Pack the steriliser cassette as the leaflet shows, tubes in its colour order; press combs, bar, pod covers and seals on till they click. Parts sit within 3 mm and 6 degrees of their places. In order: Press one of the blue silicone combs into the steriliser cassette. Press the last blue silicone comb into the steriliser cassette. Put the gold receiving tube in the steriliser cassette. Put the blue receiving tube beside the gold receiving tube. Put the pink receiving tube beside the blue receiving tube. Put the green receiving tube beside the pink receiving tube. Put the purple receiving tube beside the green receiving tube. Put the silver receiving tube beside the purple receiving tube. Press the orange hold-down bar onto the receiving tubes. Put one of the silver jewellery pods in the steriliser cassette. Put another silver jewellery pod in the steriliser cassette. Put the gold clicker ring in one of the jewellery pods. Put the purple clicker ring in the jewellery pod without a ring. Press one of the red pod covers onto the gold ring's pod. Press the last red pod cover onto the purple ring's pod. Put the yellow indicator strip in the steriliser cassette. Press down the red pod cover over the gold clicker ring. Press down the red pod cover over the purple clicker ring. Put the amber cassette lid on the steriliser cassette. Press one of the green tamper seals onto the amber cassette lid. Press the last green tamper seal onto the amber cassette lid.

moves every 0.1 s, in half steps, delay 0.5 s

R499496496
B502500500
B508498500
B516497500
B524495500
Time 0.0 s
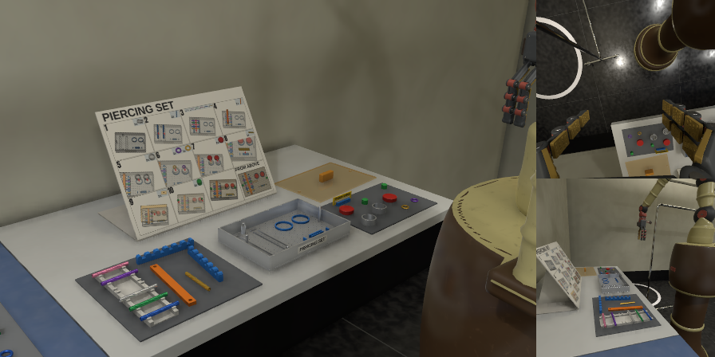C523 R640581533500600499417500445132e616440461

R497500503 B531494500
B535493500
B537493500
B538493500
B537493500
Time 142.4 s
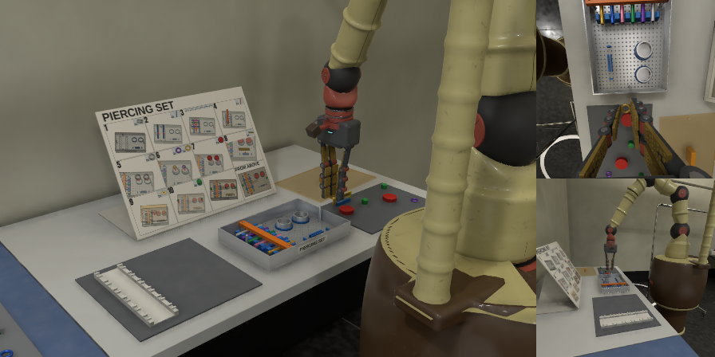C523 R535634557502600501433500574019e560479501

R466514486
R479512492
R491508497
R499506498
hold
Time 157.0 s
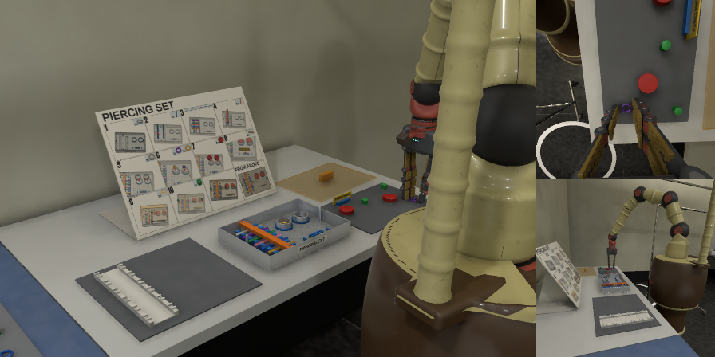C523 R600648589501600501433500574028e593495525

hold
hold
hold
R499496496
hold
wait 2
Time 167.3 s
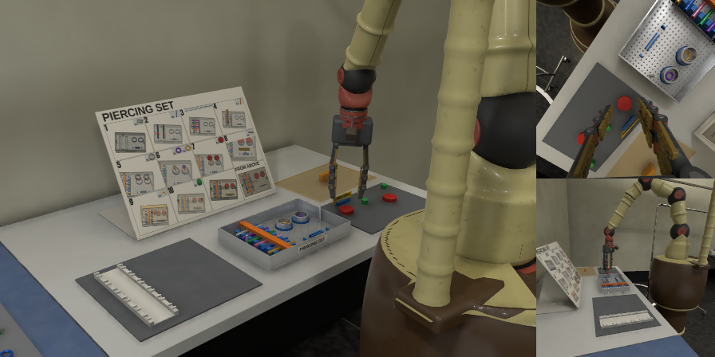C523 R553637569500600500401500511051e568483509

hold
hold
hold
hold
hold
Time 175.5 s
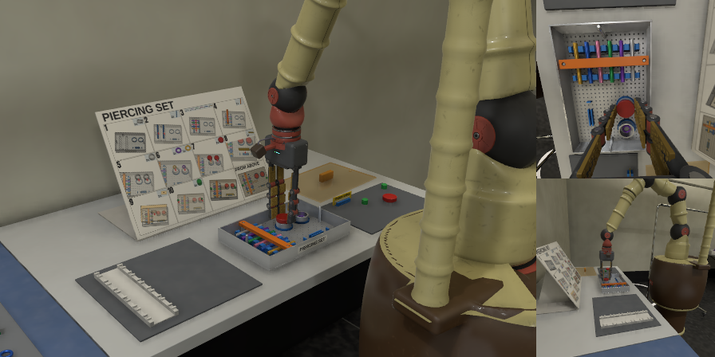C523 R513642549501600500433500574035e546486501

hold
hold
hold
R504498499500500500514
R504496499500500500508
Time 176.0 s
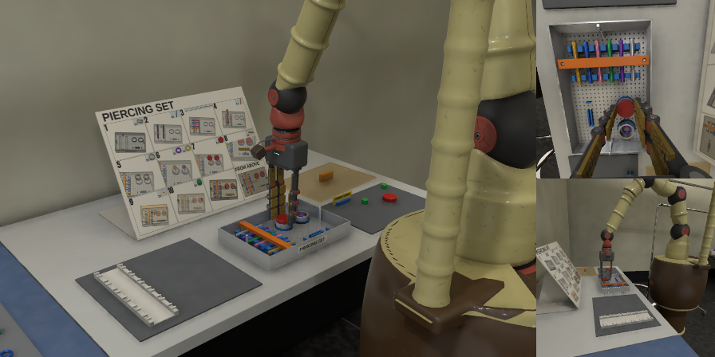C523 R513643549500600500433500574035e546486501

hold
R502498499
hold
hold
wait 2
R502490499
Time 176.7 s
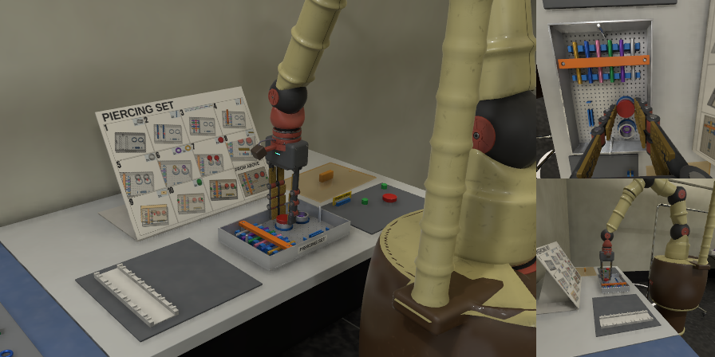C523 R513643549501600500433500574036e546486501

R504480501
R509468503
R518460509500500500509
R536460520
R558468529
R574482541
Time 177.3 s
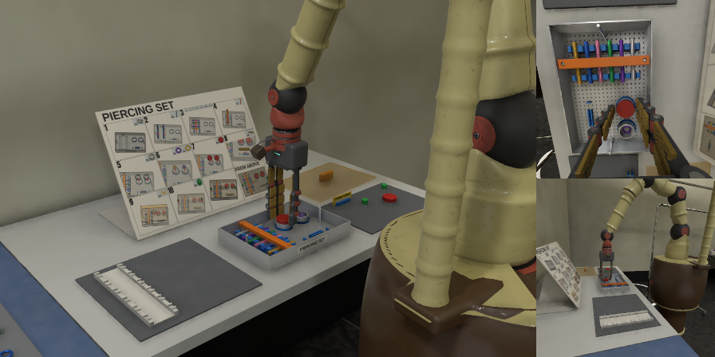C523 R513642549501600500433500574043e547485500

R583492547
R587498547
R589498547
R589496549
R589496549
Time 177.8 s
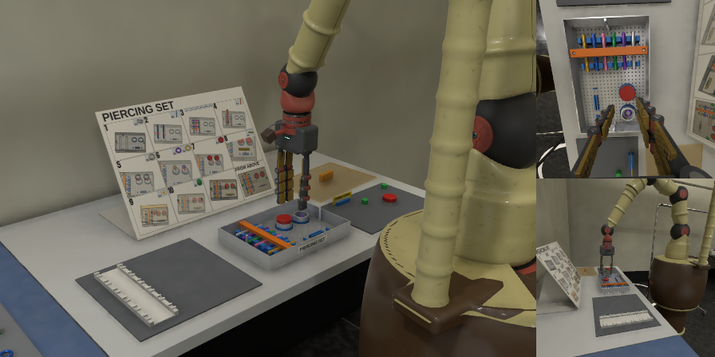C523 R522633554500600500433500574049e555480500

R588496549
R587498547
R587498547
R585498548
R581502543
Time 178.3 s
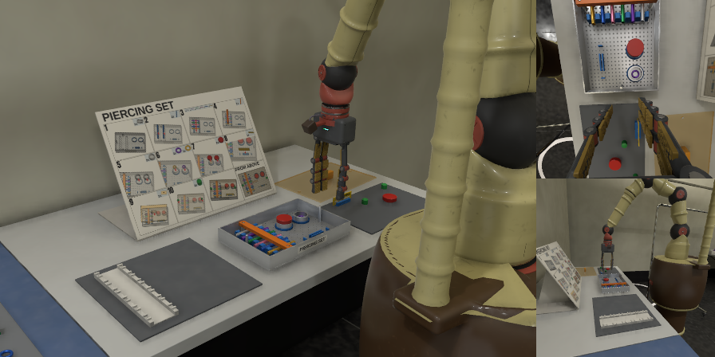C523 R545633567500600500433500574052e567481507

R574504541
R564508534
R551510528
R537512517
R525510511502500499500
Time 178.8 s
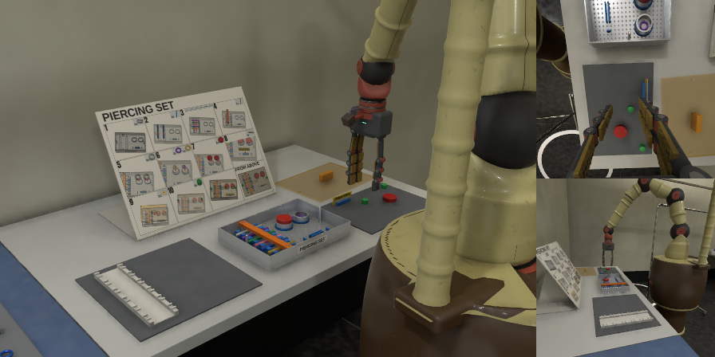C523 R568633580500600500433500574052e578484514

R512508505
R503504501
hold
R499498496
hold
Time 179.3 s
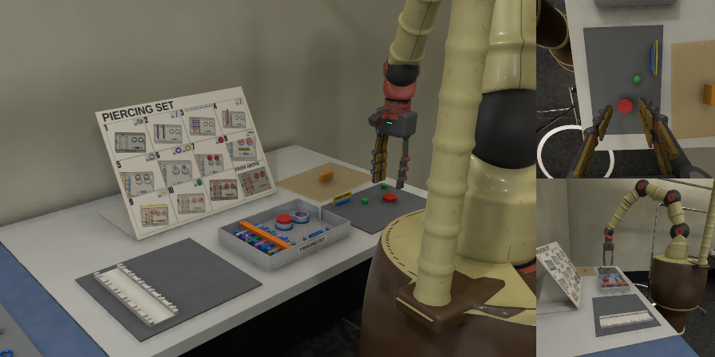C523 R583637588500600500433500574052e584489520

hold
hold
hold
R497496497
R496496495
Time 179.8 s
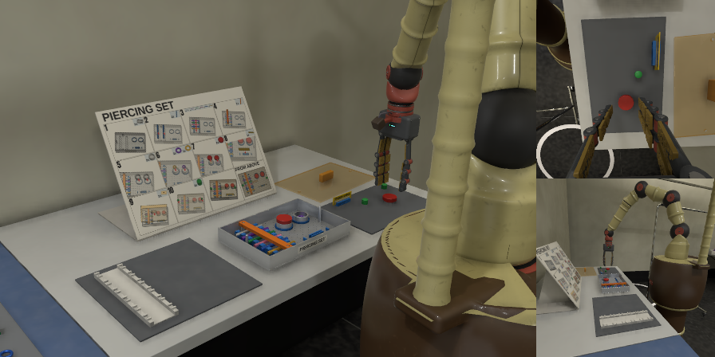C523 R584638589500600500433500574052e584489520

hold
hold
hold
hold
hold
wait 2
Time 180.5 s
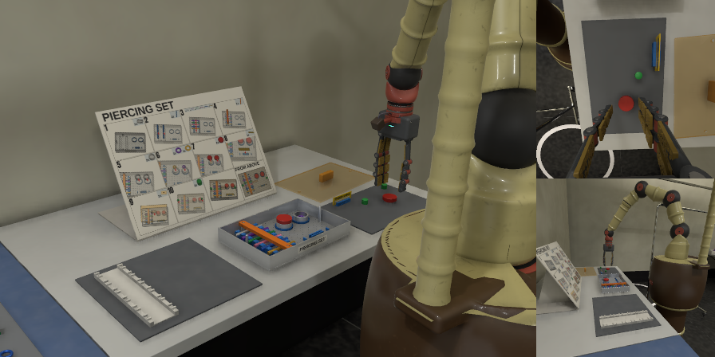C523 R583638588500600500433500574052e584489520

hold
R499504498
R499510498
R499520498
R499524498
R499524496
R499516498
R499510498
R499506498
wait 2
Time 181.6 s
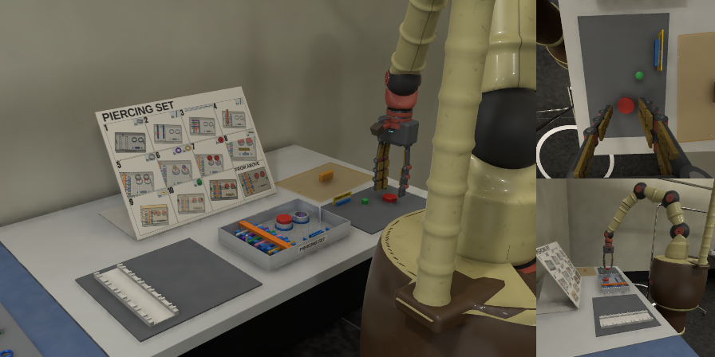C523 R583644589500600500433500574052e584493523

R499494498502500499474
hold
hold
hold
hold
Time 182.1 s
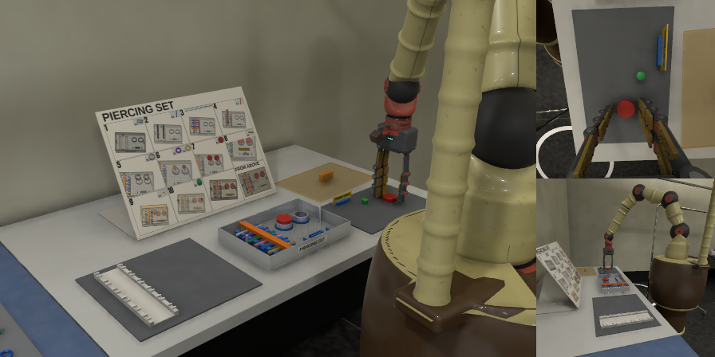C523 R583646589500600500433500574052e584494524

hold
hold
hold
hold
hold
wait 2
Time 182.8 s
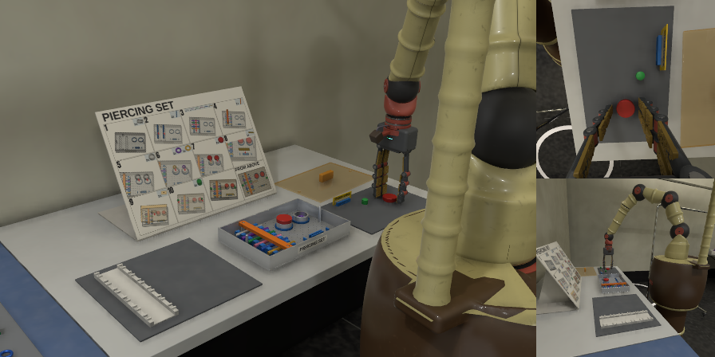C523 R583646589500600501433500574047e584494524

hold
hold
R499490496
R499480496
R499462496
